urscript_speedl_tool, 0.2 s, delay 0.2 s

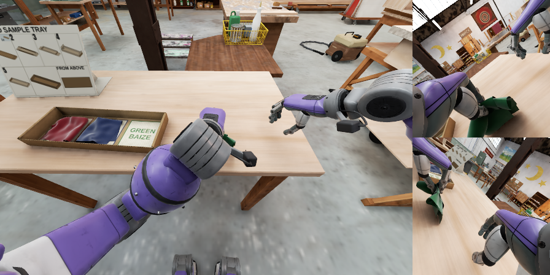R 237 321 304, -8 99 11, -54 -14 83, 40, tips 15 20 124, 21 74 125, 4 75 125, -13 75 122. L 29 324 271, 4 95 31, -14 32 -94, 0, tips 15 -35 125, 21 -50 126, 2 -49 127, -12 -48 122. Base. Camera 1274, 0 79 62, 100 0 0

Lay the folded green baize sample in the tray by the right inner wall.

speedl(in_tool([0.000, 0.000, 0.000, 0.00, 0.00, 0.00]), a=5) # right
rq_move(149) # right
set_thumb([0.000, 0.000, 0.000]) # right
set_index([0.000, 0.000, 0.000]) # right
set_middle([0.000, 0.000, 0.000]) # right
set_ring([0.000, 0.000, 0.000]) # right
speedl(in_tool([-0.020, -0.049, 0.002, -0.11, 0.15, 0.62]), a=5) # left
rq_move(255) # left
set_thumb([0.000, 0.000, 0.000]) # left
set_index([0.000, 0.000, 0.000]) # left
set_middle([0.000, 0.000, 0.000]) # left
set_ring([0.000, 0.000, 0.000]) # left
set_base([0.000, 0.000, 0.00])
